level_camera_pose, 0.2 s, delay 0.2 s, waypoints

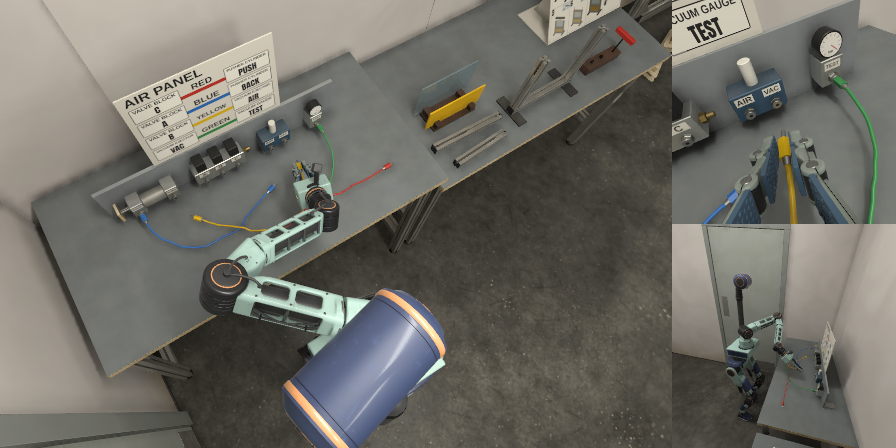R -58 1260 686, -28 55 79, 94 -1 34, 15. Base. Camera 1376, 4 93 37, 100 -4 0
R486815421472555579594499534015 B500500500

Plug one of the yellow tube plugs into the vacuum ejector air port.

R471822431460554574588500547000
